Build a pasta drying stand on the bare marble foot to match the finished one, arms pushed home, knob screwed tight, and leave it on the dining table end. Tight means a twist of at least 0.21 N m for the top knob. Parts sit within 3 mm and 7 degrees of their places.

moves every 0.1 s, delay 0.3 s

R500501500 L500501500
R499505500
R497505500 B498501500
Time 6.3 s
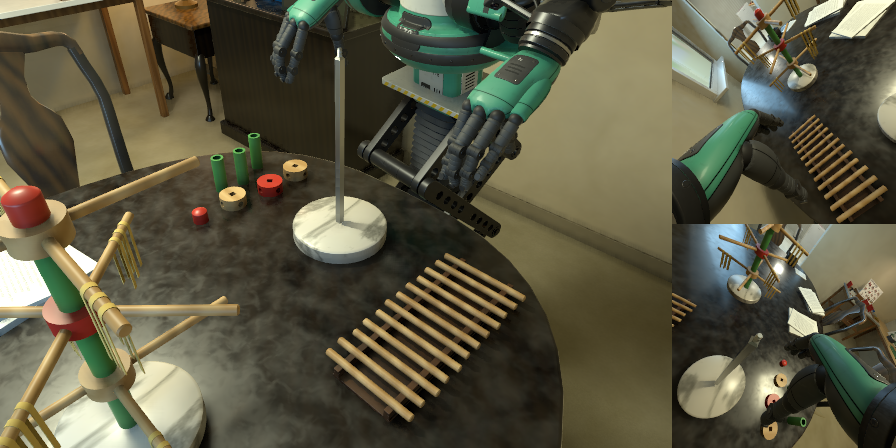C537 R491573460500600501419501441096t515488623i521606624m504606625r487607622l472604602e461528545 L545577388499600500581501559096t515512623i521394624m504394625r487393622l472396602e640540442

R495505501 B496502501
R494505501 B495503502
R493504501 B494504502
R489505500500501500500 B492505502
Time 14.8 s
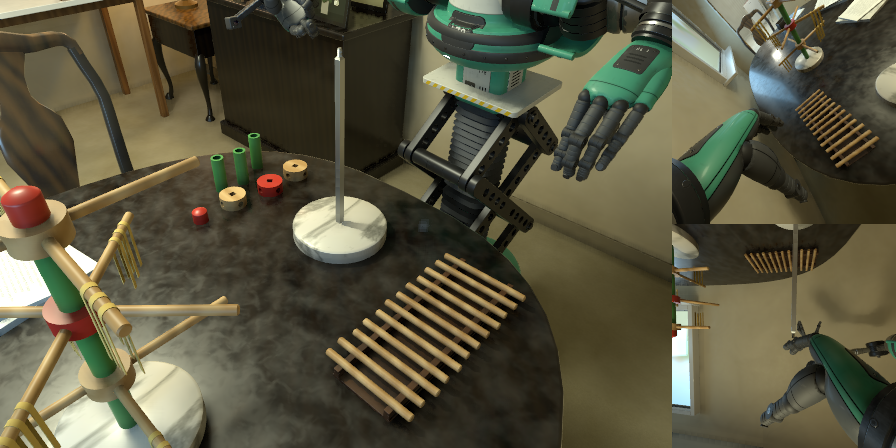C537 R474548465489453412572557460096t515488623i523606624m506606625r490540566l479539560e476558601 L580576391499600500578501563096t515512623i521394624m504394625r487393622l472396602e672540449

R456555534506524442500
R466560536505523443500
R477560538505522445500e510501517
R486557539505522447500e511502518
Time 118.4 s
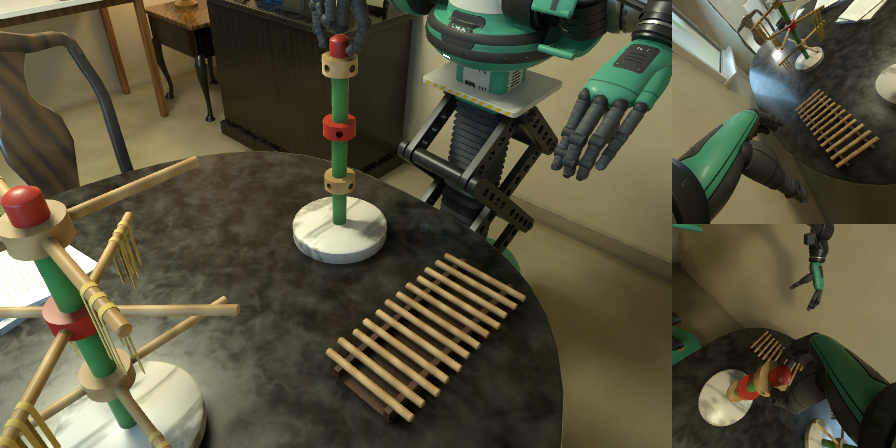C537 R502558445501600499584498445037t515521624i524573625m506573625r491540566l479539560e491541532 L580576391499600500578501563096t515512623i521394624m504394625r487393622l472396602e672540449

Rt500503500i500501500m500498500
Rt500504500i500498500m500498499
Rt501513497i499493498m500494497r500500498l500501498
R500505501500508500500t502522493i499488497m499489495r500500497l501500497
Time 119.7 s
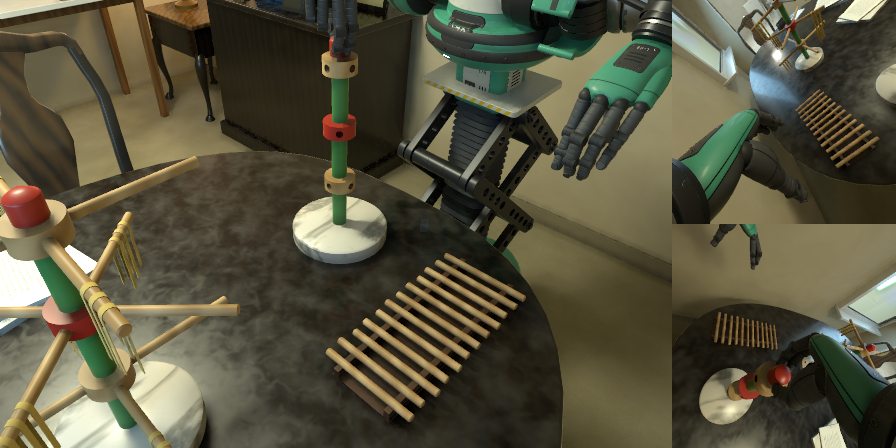C537 R502559445500600500516500401023t515527624i524567625m505565625r490540560l479539554e482534549 L580576391499600500578501563096t515512623i521394624m504394625r487393622l472396602e673540449

R501504499500555501500r500501499l500501499e533475472
R500504499500552501500e535483467
R500504499501547501500t502512497i499494499m500495498e534491466
R500504499501542501500t501500500i500501500m500500501r500499500l500499501
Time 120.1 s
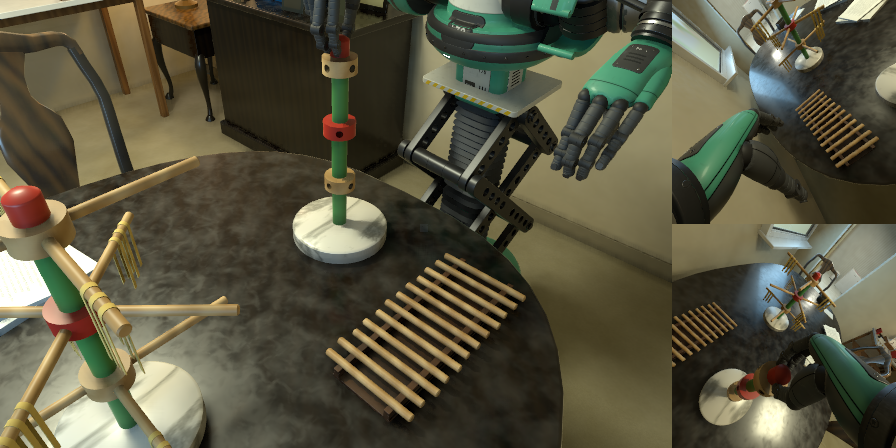C537 R502559445501600500439500421023t515527624i524567625m505564625r490541557l479540552e490521547 L580576391499600500578501563096t515512623i521394624m504394625r487393622l472396602e672540449

Rt500499500m500501500
R500505499501493500500t501499500i500502500m500502500e493505503
R500505500501468500500t501499500i500502500m500502499e474509520
R499504501500457499500t501498500i500503500m500502499e467511529
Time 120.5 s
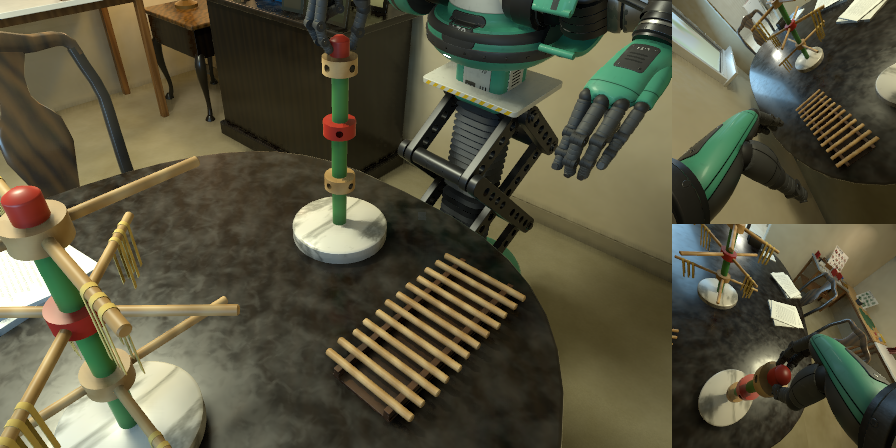C537 R502559445500600499402500478025t514526624i524567625m505565625r490541557l478541552e503517534 L581576391499600499578501563096t515512623i521394624m504394625r487393622l472396602e673540449

R499505502500452499500t500497500m500503500e467514531
R500504501500447500500e468519530
R500505500500444500500m500503500r500500502l501500501e471527523
R499504500500443499500i500501500m501502500r500500504e477529516
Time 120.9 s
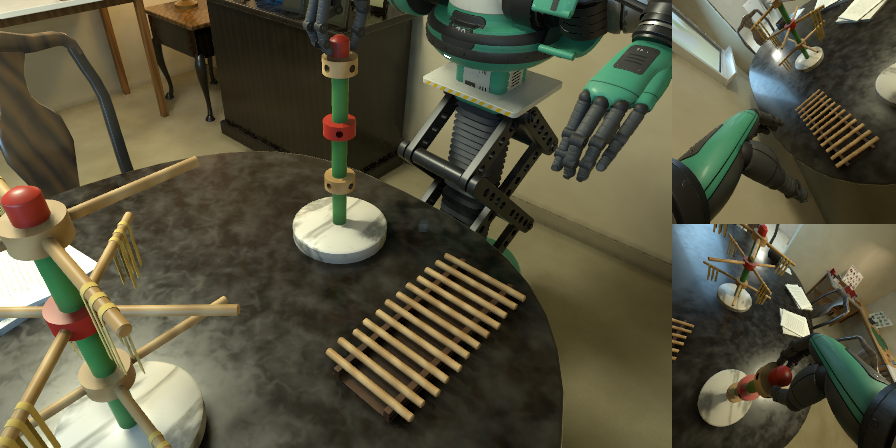C537 R502559445500600500414500448030t515523624i524569625m505568625r490541557l478540552e496520539 L580576391499600500578501563096t515512623i521394624m504394625r487393622l472396602e672540449

R499505500500443499500t500501500l501499505
R499504500500443499500r499501504
R499505500500445499500r499500504
R500505500500448499500r500501503l500500502e508519473
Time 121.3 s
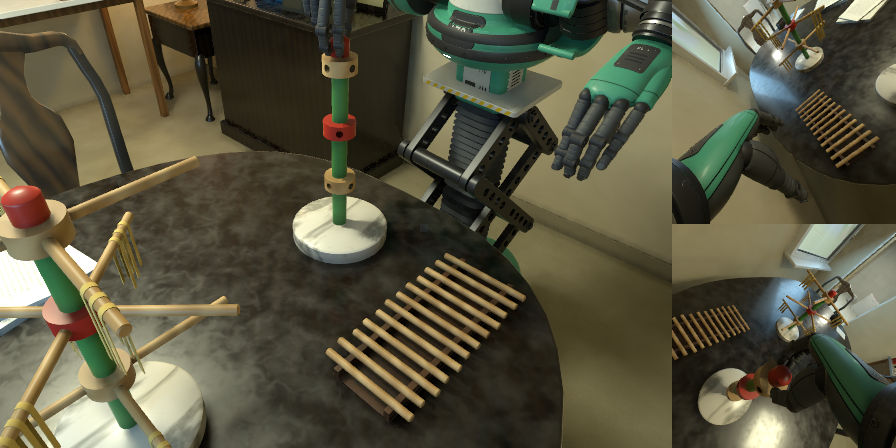C537 R502559445500600500476500403035t515521624i524571625m505571625r491540559l479540553e484530549 L581576391499600500578501563096t515512623i521394624m504394625r487393622l472396602e673540449

R501505499500453499500t500505500i500496500m500495500r500499503l500500502e516506470
R501504499500458499500
R501504500500469499500i500496500m500495500
R500507501500485499500t500501500i500501500m500495500
